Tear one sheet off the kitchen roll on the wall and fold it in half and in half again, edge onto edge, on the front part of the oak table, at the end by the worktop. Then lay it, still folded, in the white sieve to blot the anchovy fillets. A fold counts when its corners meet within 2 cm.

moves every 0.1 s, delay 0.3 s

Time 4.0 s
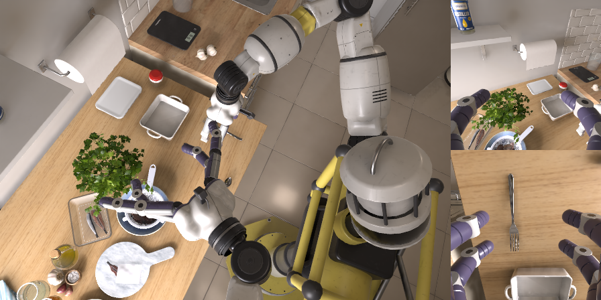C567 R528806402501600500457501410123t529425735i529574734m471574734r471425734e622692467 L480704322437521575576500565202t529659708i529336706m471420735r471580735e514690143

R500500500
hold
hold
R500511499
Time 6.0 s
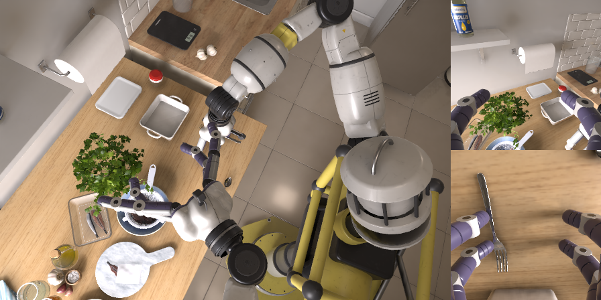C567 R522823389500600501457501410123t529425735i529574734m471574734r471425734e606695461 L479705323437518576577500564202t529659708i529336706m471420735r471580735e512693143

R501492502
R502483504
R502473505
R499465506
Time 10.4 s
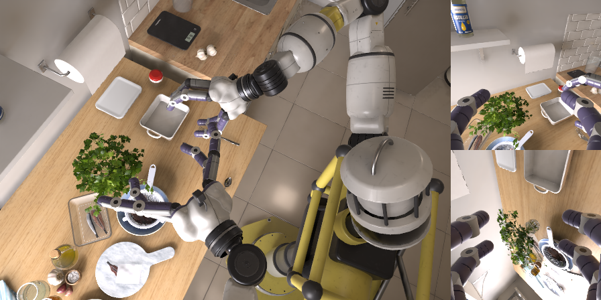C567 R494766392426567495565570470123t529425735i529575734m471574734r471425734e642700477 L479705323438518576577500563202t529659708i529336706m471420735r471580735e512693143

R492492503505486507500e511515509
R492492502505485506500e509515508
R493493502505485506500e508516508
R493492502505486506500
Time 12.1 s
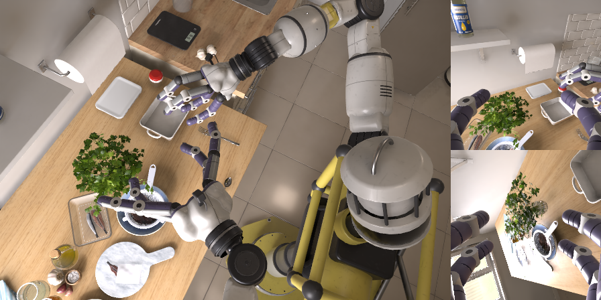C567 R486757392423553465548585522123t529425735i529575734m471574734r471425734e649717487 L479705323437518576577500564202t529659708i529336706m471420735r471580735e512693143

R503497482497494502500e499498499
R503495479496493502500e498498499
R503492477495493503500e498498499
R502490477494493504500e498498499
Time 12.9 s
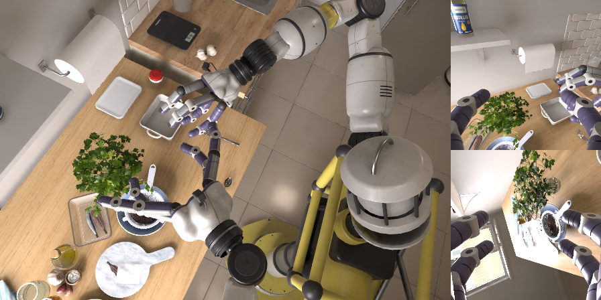C567 R488752377427545449540589520123t529425735i529575734m471575734r471425734e648714485 L479705323437518576577500564202t529659708i529336706m471420735r471580735e512693143

R494477487491497508500e497499499
R491479492492499508500e496500500
R489479497492501509500e496500500
R487480503493504509500
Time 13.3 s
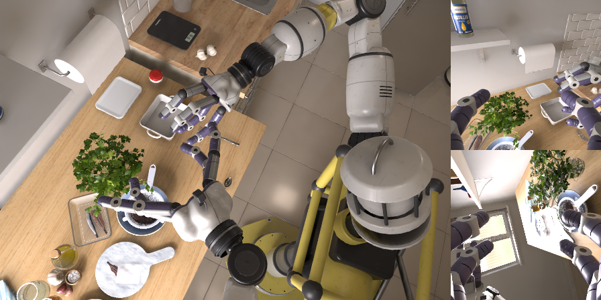C567 R488745368428535440532593515123t529425735i529575734m471575734r471425734e647711484 L479705323437518576577500564202t529659708i529336706m471420735r471580735e512693143

R484482510494507508500
R482485515495508507500e497498499
R481489520496510507500e497498499
R481494526497512505500e497495497
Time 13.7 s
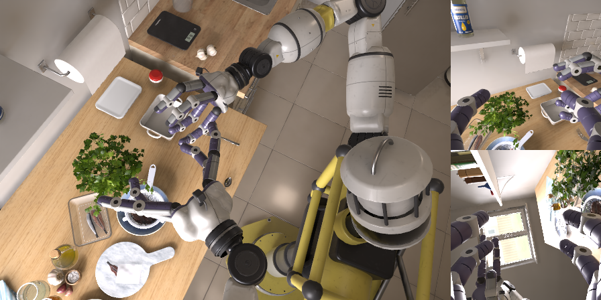C567 R483734365424517438520598502123t529425735i529575734m471575734r471425734e645709483 L479705323437518576577500564202t529659708i529336706m471420735r471580735e512693143

R482498528499513504500e498494497
R483502531500514502500e498493496
R484507533501515500500e498492496
R486511534502515499500e497491495
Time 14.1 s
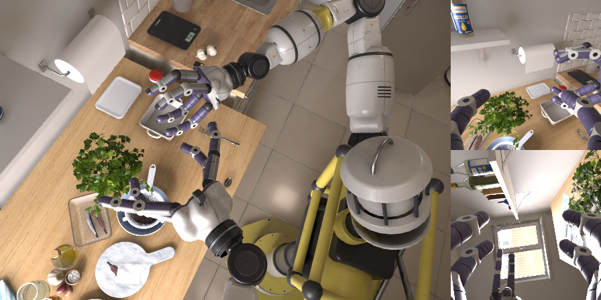C567 R475729374415506448511599494123t529425735i529575734m471575734r471425734e644708482 L479705323437518576577500564202t529659708i529336706m471420735r471580735e512693143

R489514534503514498500e497490494
R492516532504513497500e498491495
R494517529504513496500e497491495
R496518527504512495500e496491494
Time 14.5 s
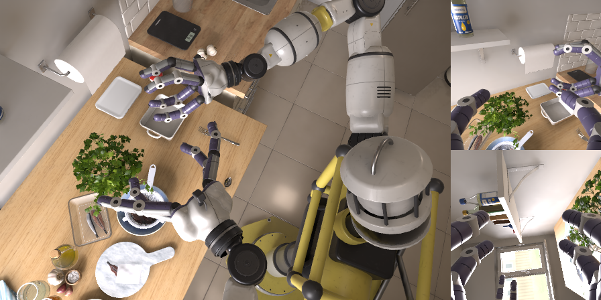C567 R467731389406505466508599493123t529425735i529575734m471575734r471425734e643707481 L479705323437518576577500564202t529659708i529336706m471420735r471580735e512693143

R497518524504510495500e497491495
R499516521503509495500e497491495
R500513517503507495500e498493496
R501511513503506496500e498494496
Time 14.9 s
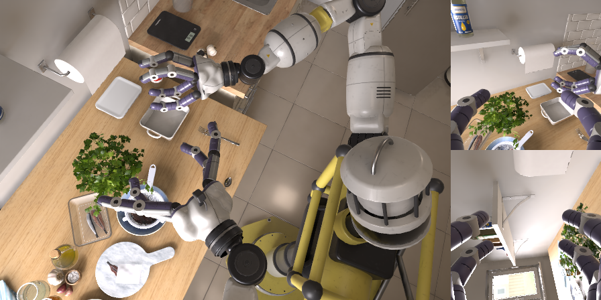C567 R463738402402511483512599497123t529425735i529575734m471575734r471425734e643705480 L479705323437518576577500564202t529659708i529336706m471420735r471580735e512693143

R501508510502505497500e498494496
R500505505
hold
hold
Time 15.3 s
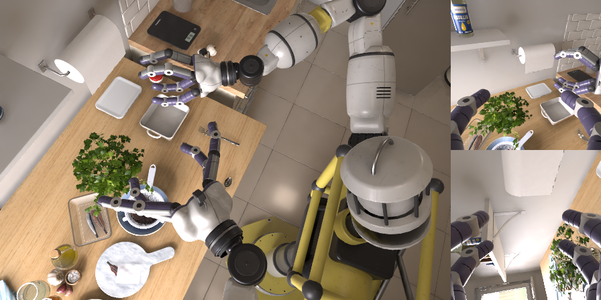C567 R463744411402517493517598501123t529425735i529575734m471575734r471425734e642704479 L479705323438518576577500564202t529659708i529336706m471420735r471580735e512693143

hold
R498501501500503501500e493504501 L498500508
R495503503501505503500e486512504 L495500517
R491505506502508505500e477519506 L491501529
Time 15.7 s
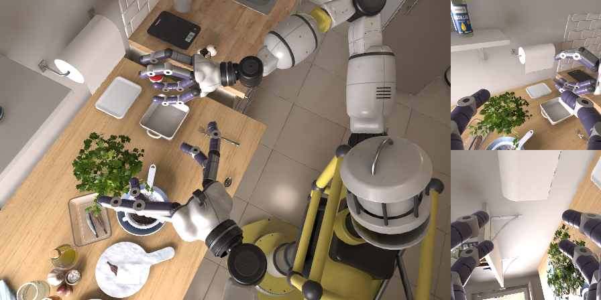C567 R463746412402519495519598501123t529425735i529575734m471575734r471425734e642703479 L479705323437518576577500564202t529659708i529336706m471420735r471580735e512693143

R489506508502511507500 L489501537
R487506508502513509500 L488501542e487491542
R485506508502514510500 L487501545501500501500e488492545
R485506509502514511500 L487501548e488495546
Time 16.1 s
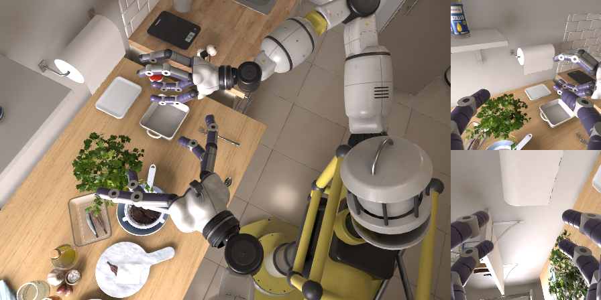C567 R461746414401515503515599501123t529425735i529575734m471575734r471425734e636707480 L477705330438518576577500564202t529659708i529336706m471420735r471580735e509690150

R485507509503514511500 L487501548e488498546
R484508509503514511500 L487500548e489499545
R482511509503514511500 L486501547e491500545
R477521512504512513500 L486501547
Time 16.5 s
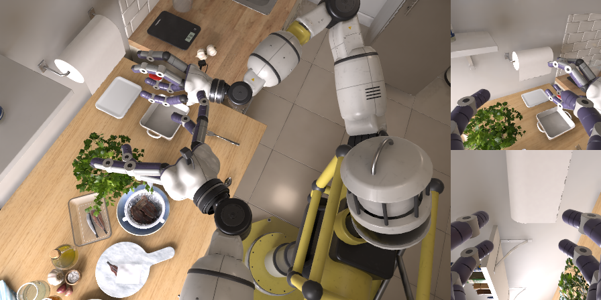C567 R455748419403502522503600502123t529425735i529575734m471575734r471425734e619711477 L470705349437519575577500564202t529659708i529336706m471420735r471580735e504686169

R473530514505508514500 L487501547
R473535514506504513500 L487501547e495505543
R478533512506501511500 L488500546e497505542
R484525508504500508500e479535497 L489499542e497506539
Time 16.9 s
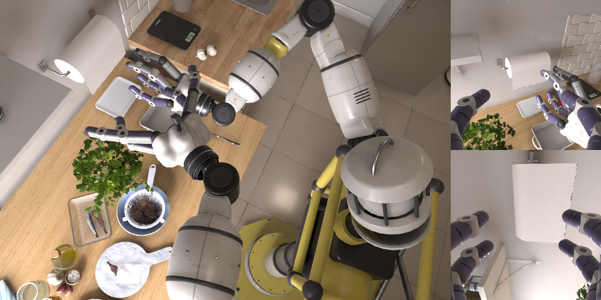C567 R447753424409486540487599506123t529425735i529575734m471575734r471425734e598717469 L464705370437519575577500564202t529659708i529336706m471420735r471580735e500685190

R489518505503500505500e490534503 L490500537e498507534
R494510503e497522504 L492501528
L495500517
R501498499500499500500 L498498507
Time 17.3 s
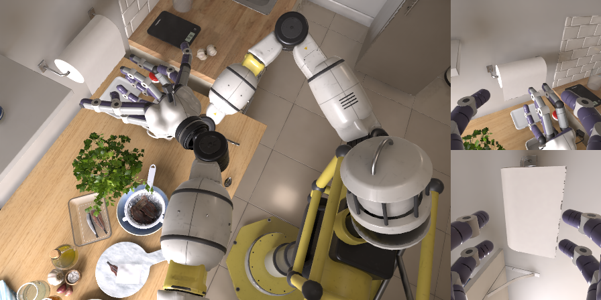C567 R437765429414469541472595514123t529425735i529575734m471575734r471425734e584733465 L458706389437519575577500564202t529659708i529336706m471420735r471580735e499686209

hold
L500501500
hold
R499500500
